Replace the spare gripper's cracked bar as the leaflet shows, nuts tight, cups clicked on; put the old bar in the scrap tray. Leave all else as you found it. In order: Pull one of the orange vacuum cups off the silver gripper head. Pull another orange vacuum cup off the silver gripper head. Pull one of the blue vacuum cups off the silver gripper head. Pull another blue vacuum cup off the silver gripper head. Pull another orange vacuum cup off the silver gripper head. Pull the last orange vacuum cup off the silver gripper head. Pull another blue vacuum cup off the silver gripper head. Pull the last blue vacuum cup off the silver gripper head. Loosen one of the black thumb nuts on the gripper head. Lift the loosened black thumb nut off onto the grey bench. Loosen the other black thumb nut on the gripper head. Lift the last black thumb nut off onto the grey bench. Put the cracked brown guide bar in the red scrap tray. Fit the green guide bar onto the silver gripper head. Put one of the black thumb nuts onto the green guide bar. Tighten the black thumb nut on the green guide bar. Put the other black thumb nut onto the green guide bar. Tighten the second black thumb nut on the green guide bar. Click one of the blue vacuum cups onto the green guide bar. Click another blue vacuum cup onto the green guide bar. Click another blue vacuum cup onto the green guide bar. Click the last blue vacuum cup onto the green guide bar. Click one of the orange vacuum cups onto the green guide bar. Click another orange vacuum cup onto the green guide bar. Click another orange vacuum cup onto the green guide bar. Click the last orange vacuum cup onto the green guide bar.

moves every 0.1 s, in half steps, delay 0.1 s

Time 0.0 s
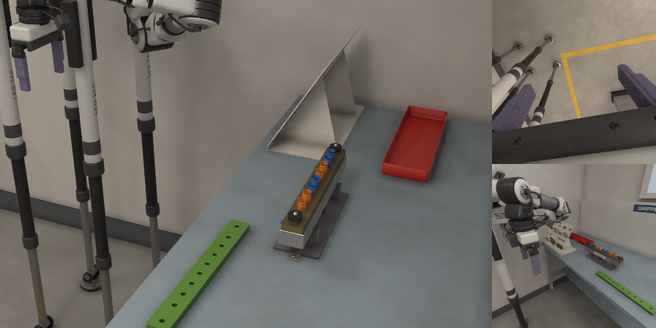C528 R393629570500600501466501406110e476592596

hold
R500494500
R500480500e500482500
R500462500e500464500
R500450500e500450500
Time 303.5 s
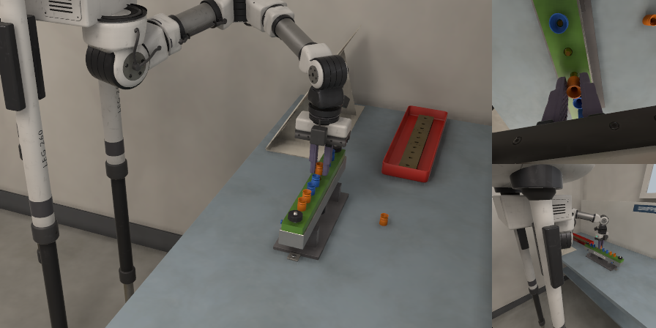C528 R544673554500600500593500464017e498596630

R500524500
R500524500
R500526500
R500520500498502502500
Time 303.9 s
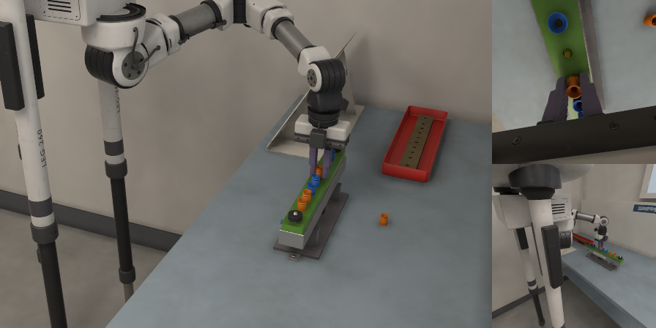C528 R544674554501600500593499464017e499597630

R500512500
R500510500
hold
hold
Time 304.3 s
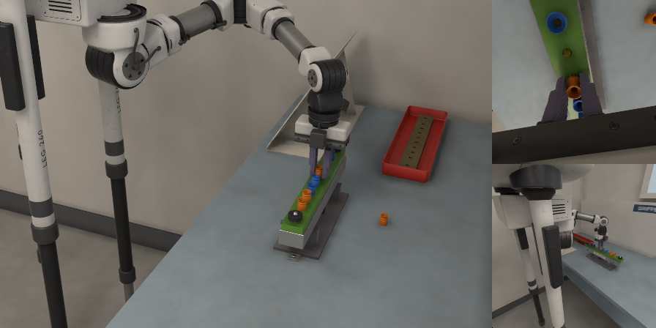C528 R544674554500600500593500464017e499597630

R500506500
R500502500
R500500500
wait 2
R500502502
R500504502
R500508500
hold
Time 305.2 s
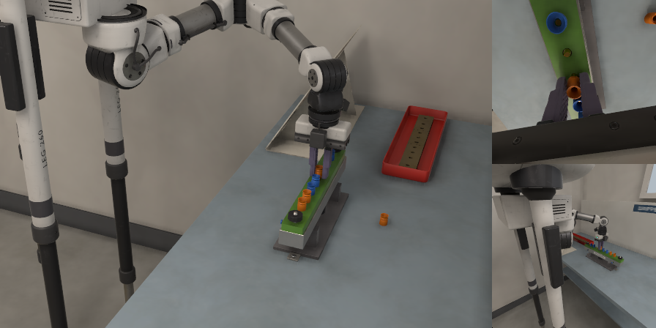C528 R544674554500600500593500464017e498597630

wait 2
R500506502
R502506500
R500508498
R498506500
hold
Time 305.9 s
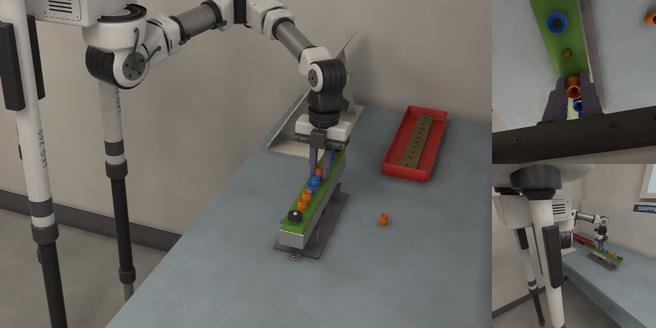C528 R544674554500600500593500464017e499597630

hold
R498508502
hold
R501506504
hold
R502508502
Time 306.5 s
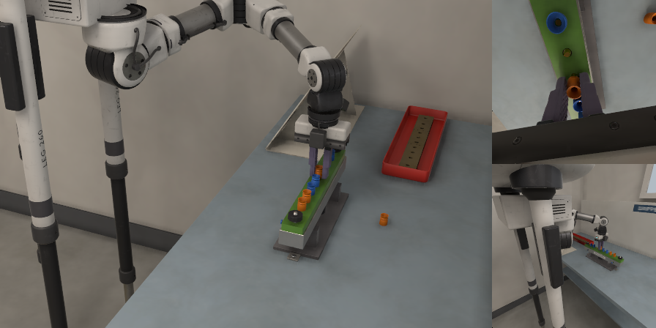C528 R544674554500600499593499463017e498597630

hold
R504506501
R504506499
R502508498
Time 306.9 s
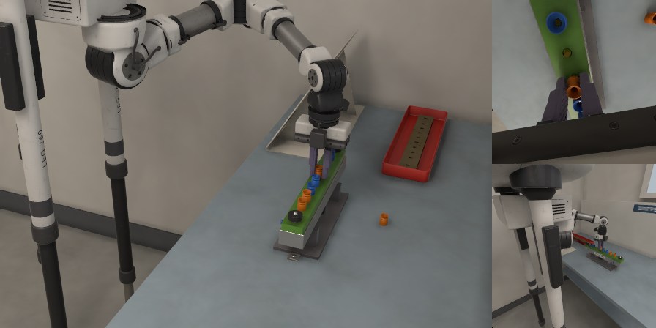C528 R544674554500600500593500464017e499597630

hold
R502506498
R499506496
R497506496
hold
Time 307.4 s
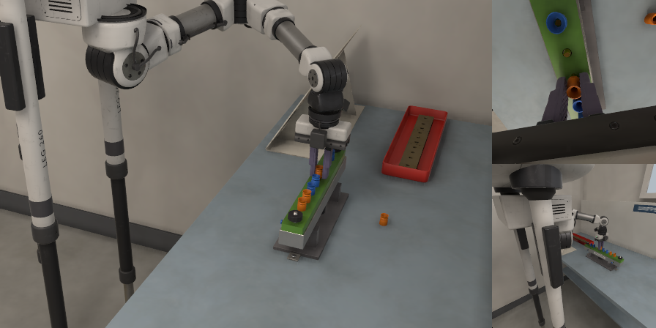C528 R544674554500600500593500464017e499597630

R495508497
R493506497
R494506499
R494508501
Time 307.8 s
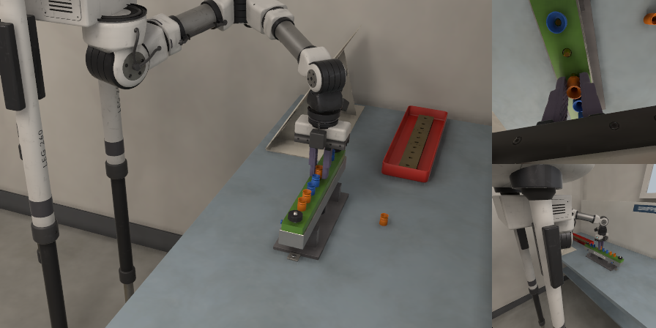C528 R543674554501600500593499464017e499597630

R496506503
R497506507
R499508506
R502508508
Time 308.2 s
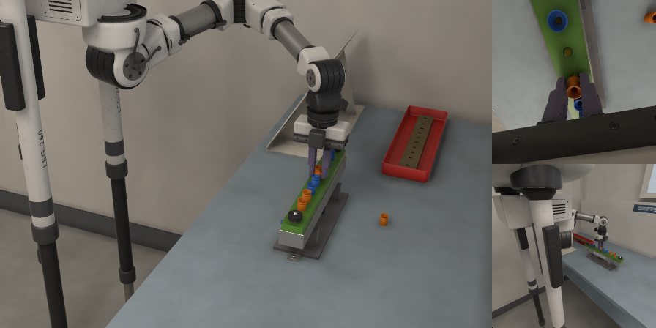C528 R543674554501600499593499463017e498597630

R504508507
R506506509
R508508509
R509508506502498500500
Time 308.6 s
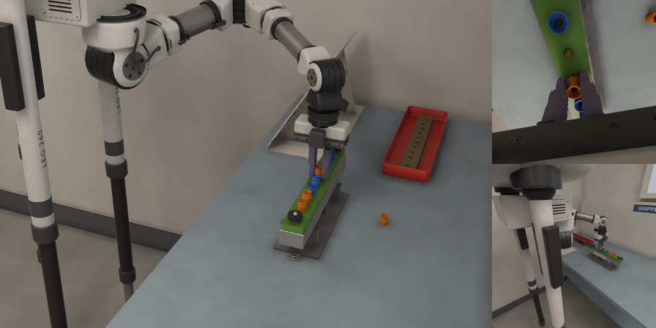C528 R543674554500600499593500463017e498597631

R504506501
R500502502
R500504502
R500506502500500500500
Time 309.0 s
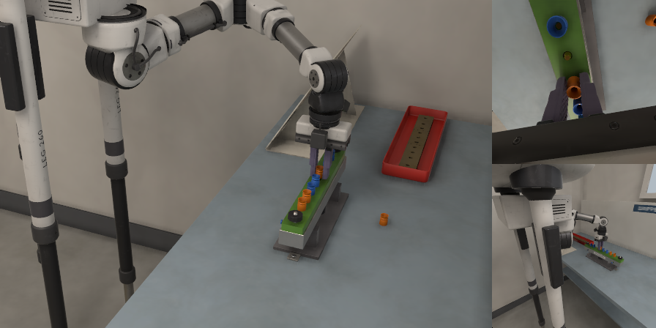C528 R544675554500600500593500464017e498598630

R500508502
R500510500500500502500
R500512500
hold
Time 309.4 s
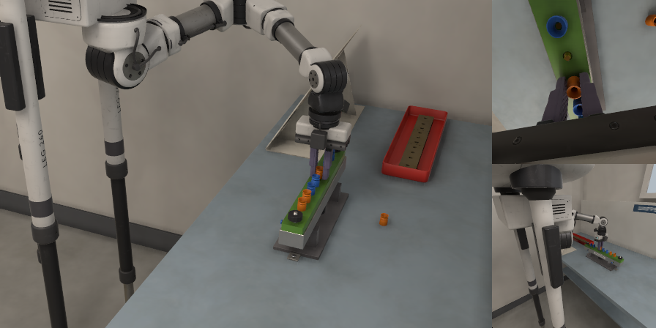C528 R544675554500600499593500464017e498598630

R500512500498500500500
R500512500
hold
R500510500
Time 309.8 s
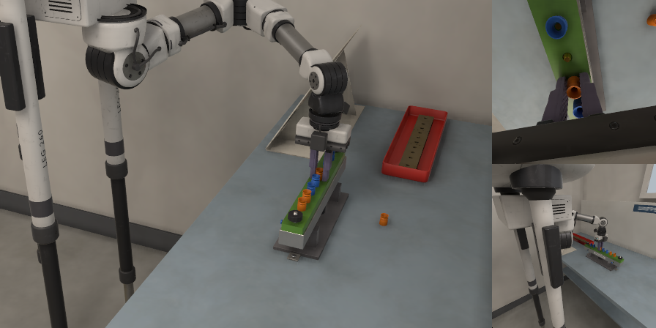C528 R544676554499600498593500464017e498599631

R500512500
hold
R500514500
R500516500
R500516500500500502500
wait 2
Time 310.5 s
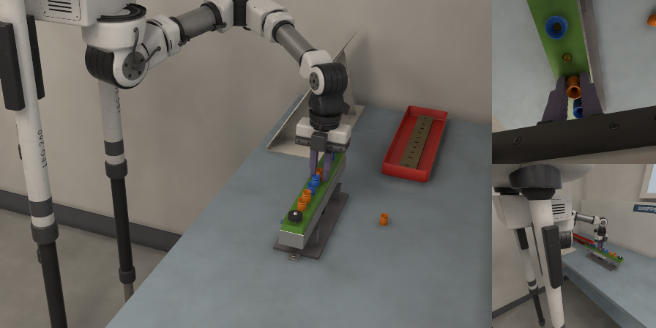C528 R544676554499600499593501464017e499599630

R502502500
hold
hold
hold
hold
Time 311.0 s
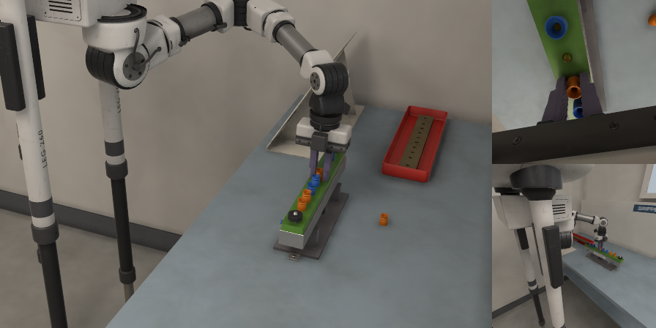C528 R544676554498600499593501464017e499599630

R502502500500500500516
hold
hold
hold
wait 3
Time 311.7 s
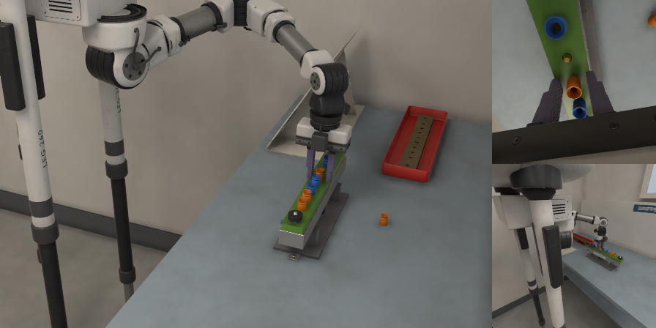C528 R544676554498600499593501464033e499599630

R500484500
R500460500
R500448500
R500454500
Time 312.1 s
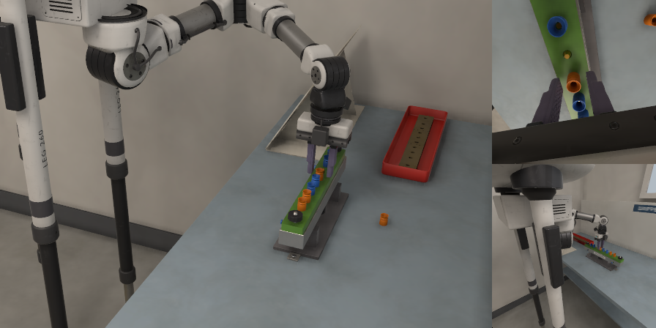C528 R544671554499600499593501464033e498597630

R500472500
hold
hold
hold
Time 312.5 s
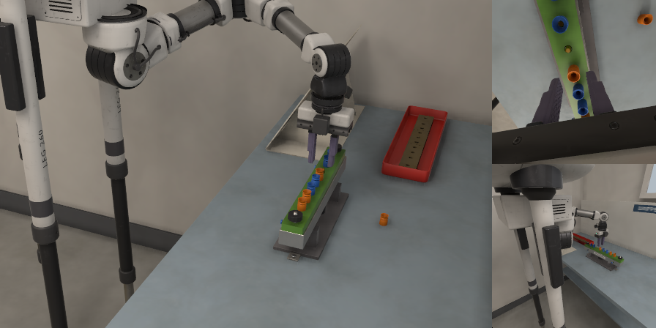C528 R544666554499600499593501464033e497594630

R500506498500500498467
R500510498502500498500
R500510498502500498500
hold
hold
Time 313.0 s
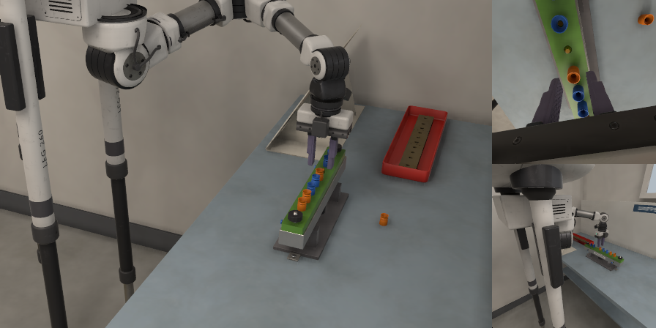C528 R544668554500600500593500464027e497594630

hold
hold
hold
hold
R500506500
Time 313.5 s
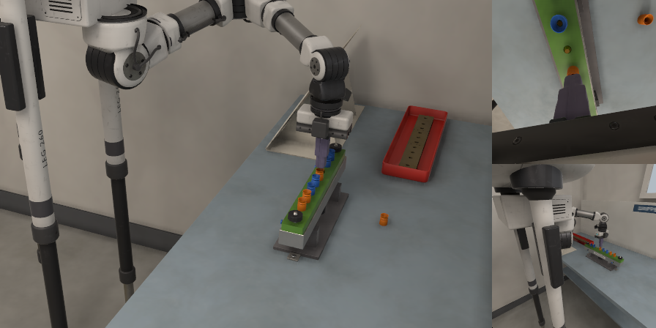C528 R544668554500600499593500464000e497594630

R498512500
R498516500
R500514500
R500512500
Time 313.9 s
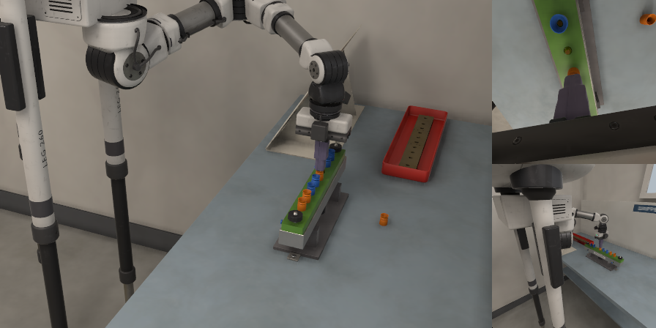C528 R544670554500600499593500464000e498595630

R500512500
hold
R500510500
R500502500
R500492500
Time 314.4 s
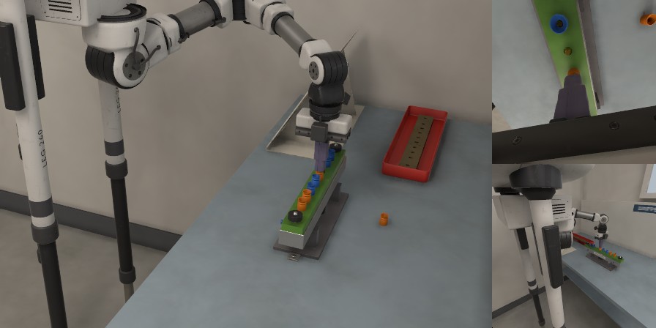C528 R544670554500600499593500464000e498595630

R500478500
R500466500
R500474500
hold
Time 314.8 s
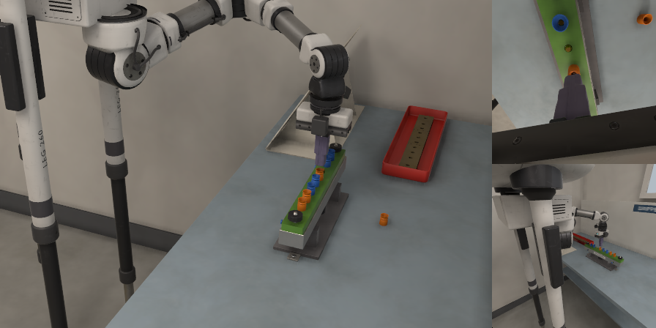C528 R544666554500600499593500464000e497593630

hold
R500500500
hold
R514500497500500500534
R540500494
R570500492
